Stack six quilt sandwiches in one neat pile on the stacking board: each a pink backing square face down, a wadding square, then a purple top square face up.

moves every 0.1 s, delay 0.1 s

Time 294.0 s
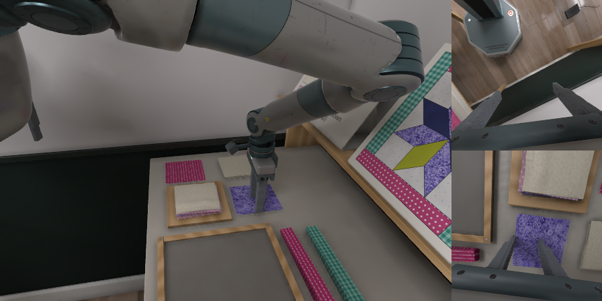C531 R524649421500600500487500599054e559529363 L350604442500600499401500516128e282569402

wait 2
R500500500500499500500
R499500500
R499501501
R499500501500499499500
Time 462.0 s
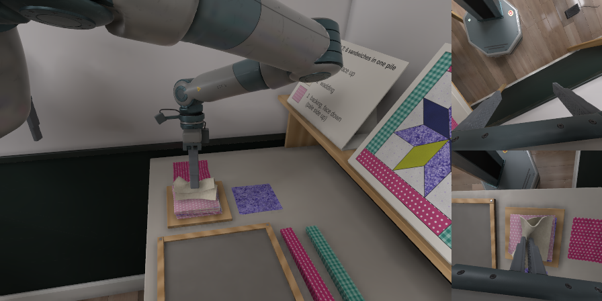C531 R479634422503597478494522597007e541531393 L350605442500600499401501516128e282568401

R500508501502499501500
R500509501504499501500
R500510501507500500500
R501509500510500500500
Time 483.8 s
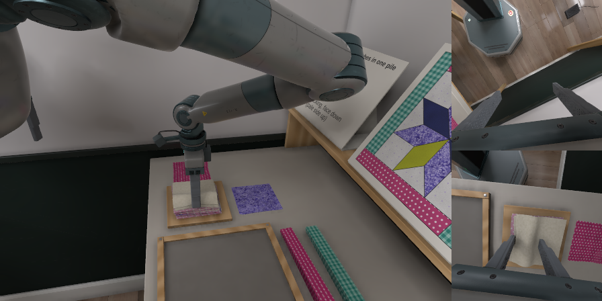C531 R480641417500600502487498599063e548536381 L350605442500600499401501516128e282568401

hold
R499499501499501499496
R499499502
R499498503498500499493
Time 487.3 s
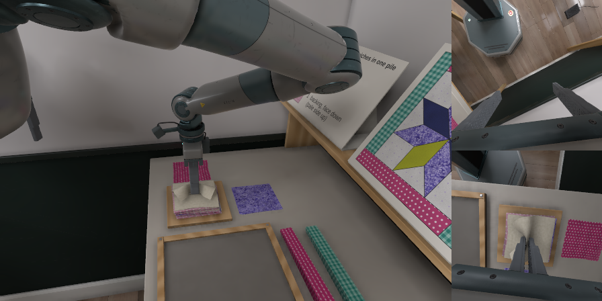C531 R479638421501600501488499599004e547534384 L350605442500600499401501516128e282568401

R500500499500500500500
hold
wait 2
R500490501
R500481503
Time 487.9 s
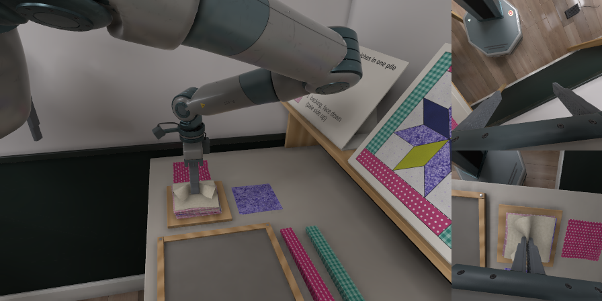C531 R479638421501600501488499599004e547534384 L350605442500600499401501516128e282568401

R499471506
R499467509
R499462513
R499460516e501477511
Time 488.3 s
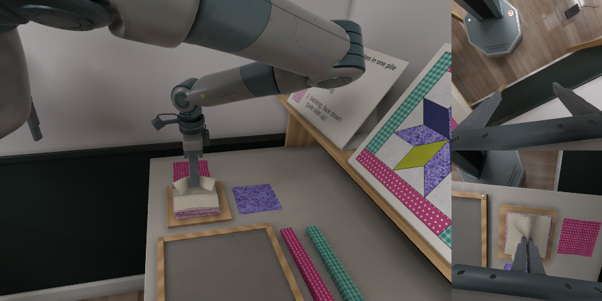C531 R479630423501600501488499599004e548529385 L350605442500600499401501516128e282568401

R500466521
R501474524
R506485528500499500500
R513491531
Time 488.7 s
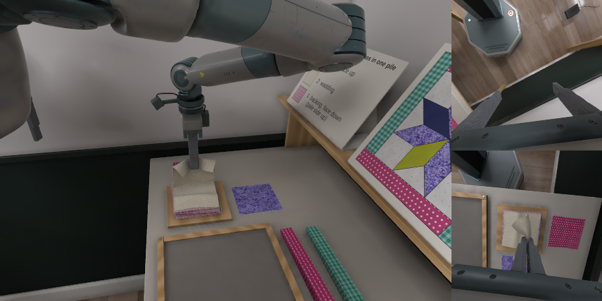C531 R479620430501600501488499599004e548523388 L350605442500600499401501516128e282568401

R522496536500498500500
R530497539500498500500
R535498542500497500500
R538498544501497500500
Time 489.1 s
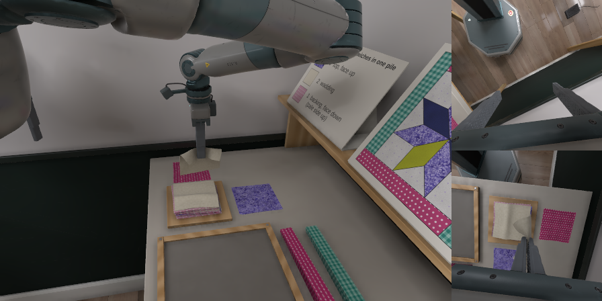C531 R486618442501600500486500599004e547521390 L350605442500600499401501516128e282568401

R538498543
R537498542
R537501542e491497513
R538505543
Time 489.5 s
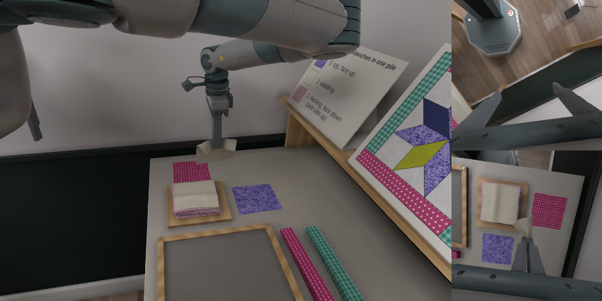C531 R497618455500600500483500599004e546520392 L350605442500600499401501516128e282568401

R538509542
R536513539
R531516534
R525518529
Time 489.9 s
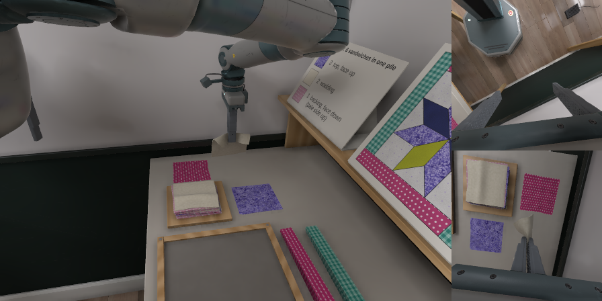C531 R509621469500600500483500599004e541522397 L350605442500600499401501516128e282568401

R518519521
R512519514
R506522507
R504524502
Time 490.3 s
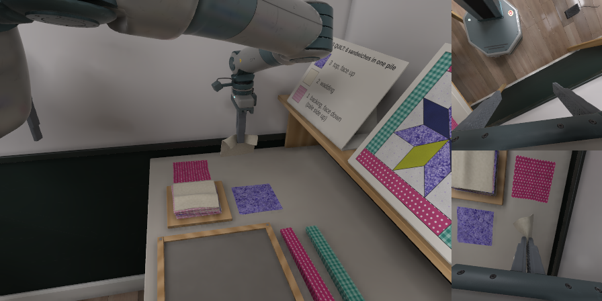C531 R515627476500600501484499599004e537526401 L350605442500600499401501516128e282568401

R502521498
R502515494
R502512487
R503511481500499500500
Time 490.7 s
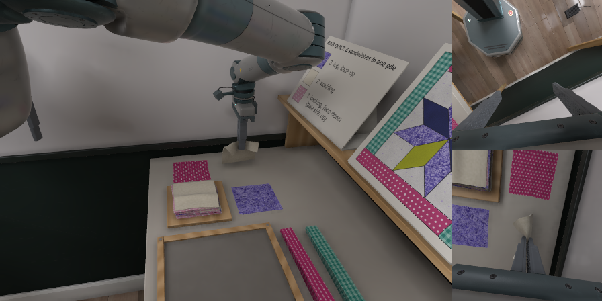C531 R516634476501600501483499599004e536529400 L350605442500600499401501516128e282568401

R503512478498499500500
R503514479496500500500
R502518480494500499500
R502521480494500499500
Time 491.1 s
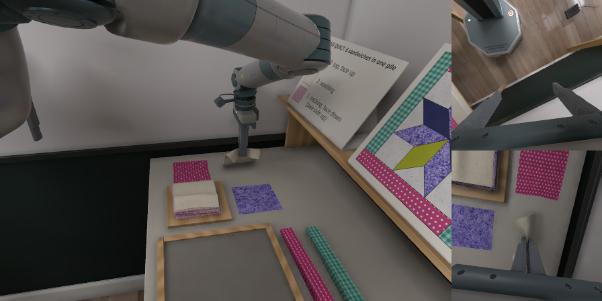C531 R517638470501600499483501599004e537531398 L350604442500600499401501516128e282568401

R502521483495500499500
R502520486496500499500
R502518490
R501515493500500500500
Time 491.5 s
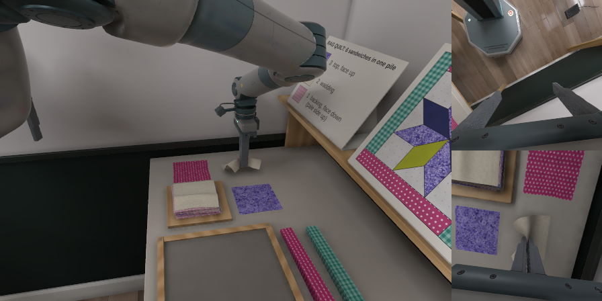C531 R517645465502600493483507598004e535535398 L350605442500600499401501516128e282568401

R501510496
hold
hold
hold
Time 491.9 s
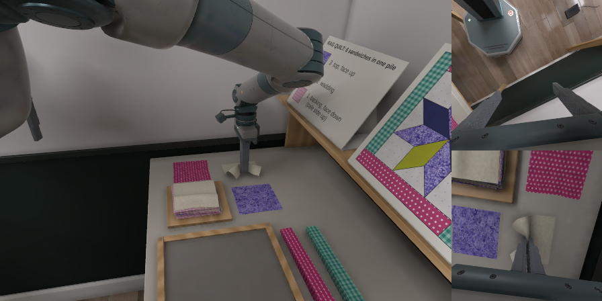C531 R518649464502600494483507598004e535536398 L350605442500600499401501516128e282568401

hold
R500499497502499500515
R499500496503499500511
R500501495504499501500
R499501495504500501503
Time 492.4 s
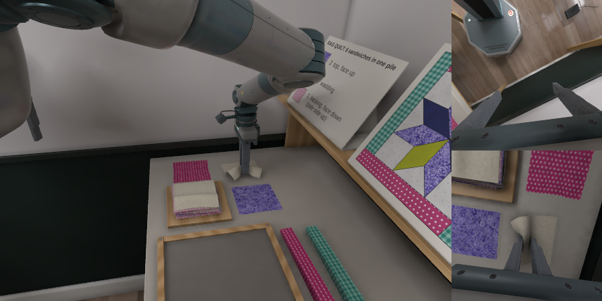C531 R518649463502600496483505598019e537536396 L350605442500600499401501516128e282568401

R500501495505500501500
R501501495504500501510
R500501495
R501500494502500500508
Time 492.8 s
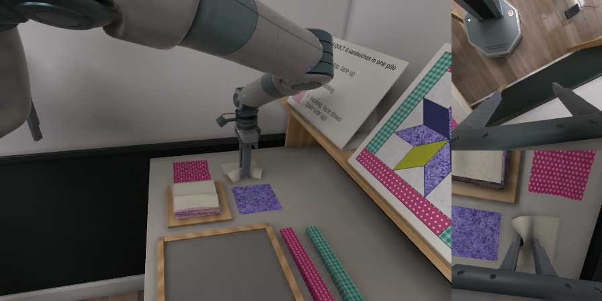C531 R518650462501600500483500598029e539536393 L350605442500600499401501516128e282568401

R501500494
R501499493501500500507
R500499493500500500500
R500499493500500500507
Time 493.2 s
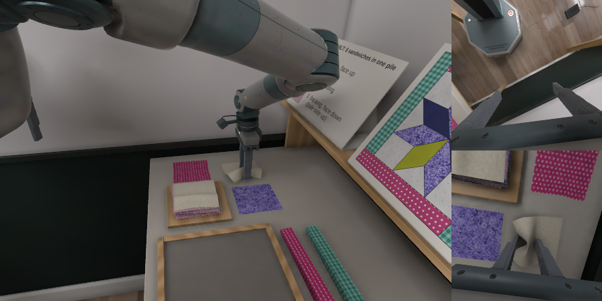C531 R518650460501600501483499598044e541535391 L350605442500600499401501516128e282568401

R500499494
R501499494500500500507
R501499494
R501499494500500500504
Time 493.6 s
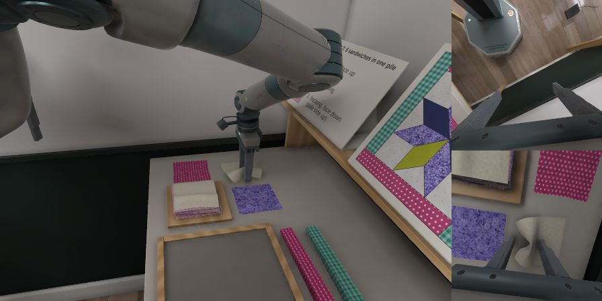C531 R518650459501600501483499598058e542535390 L350605442500600499401501516128e282568401

R500499495
hold
hold
hold
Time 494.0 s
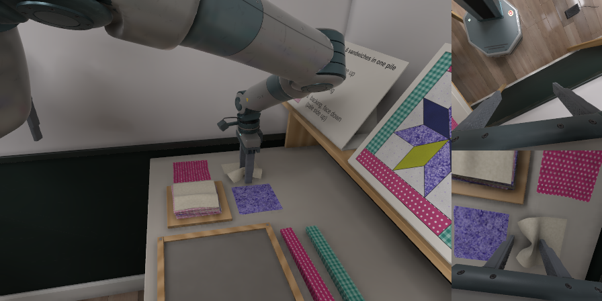C531 R519650457501600501483499598062e542535389 L350605442500600499401501516128e282568401

hold
R500499499499501500500
R500499499498501500500
hold
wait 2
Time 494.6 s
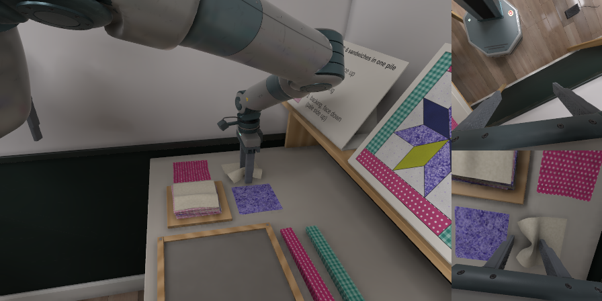C531 R519650457501600500483500599062e542535390 L350605442500600499401501516128e282568401

hold
R500500499
hold
R500501499
R500499499
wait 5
R499499500500500500503
R499499502500500500508
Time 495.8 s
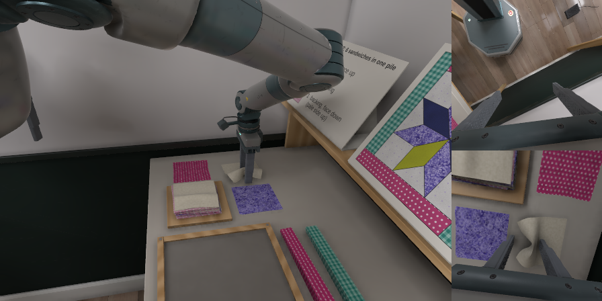C531 R519650457501600500483500599062e542535390 L350605442500600499401501516128e282568401

R499499503
R499500503500500500506
R499500503
R499499503500500500505
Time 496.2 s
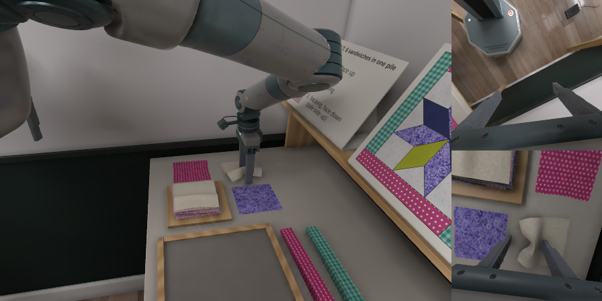C531 R519650458500600500483501599076e541535391 L350605442500600499401501516128e282568401

R499499503
R499499504500500500506
R499499504
R499499504500500499505
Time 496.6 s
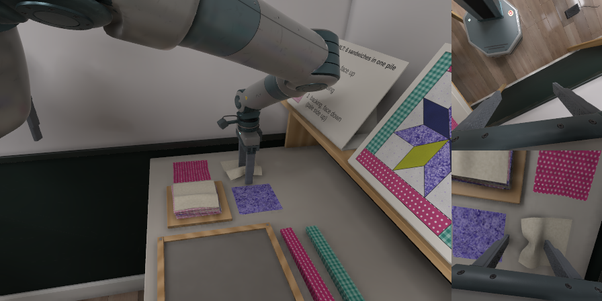C531 R518650460500600500483500599087e540536392 L350605442500600499401501516128e282568401

R499499503
R499499503500500500506
R499499503
R499499503
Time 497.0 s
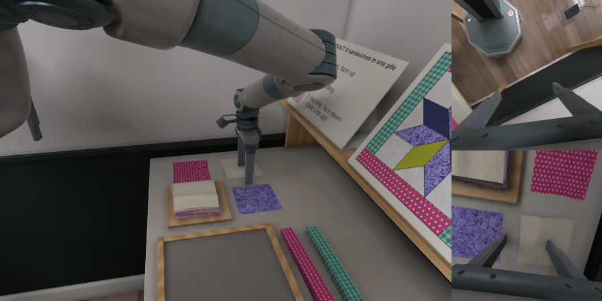C531 R518650461501600500483501599098e539536393 L350605442500600499401501516128e282568401

R499500502
hold
hold
R500499500500500500506
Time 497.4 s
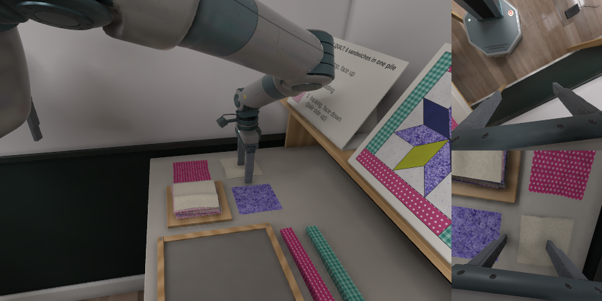C531 R518650462500600500483500599098e539536393 L350605442500600499401501516128e282568401

hold
hold
R500499499500500499497
hold
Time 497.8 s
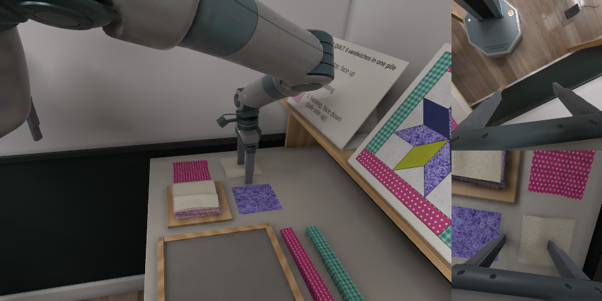C531 R518650462500600500483500599103e539536393 L350605442500600499401501516128e282568401

hold
hold
hold
R498486498500500501492
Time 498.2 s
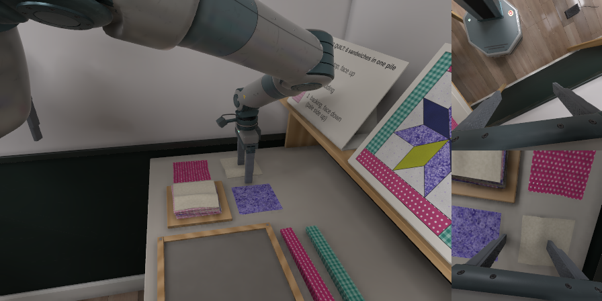C531 R518650462501600500483500599100e539536393 L350605442500600499401501516128e282568401

R496474497500500501482
R491466493
R486467486500500500488
R477472473500501500500
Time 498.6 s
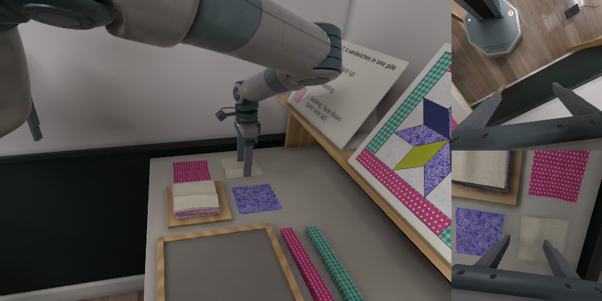C531 R516642460501600500483500599070e542531391 L350605442500600499401501516128e282568401

R469476461500502500492
R462480451
R457483446499501500497
R454489446
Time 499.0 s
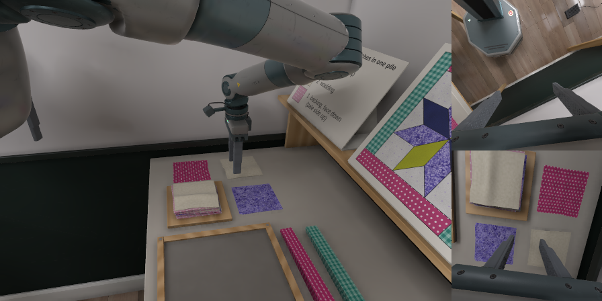C531 R506635447501600500485500599059e548528385 L350604442500600499401501516128e282568401

R453495448
R453501451e500507495
R455504453
R457505457
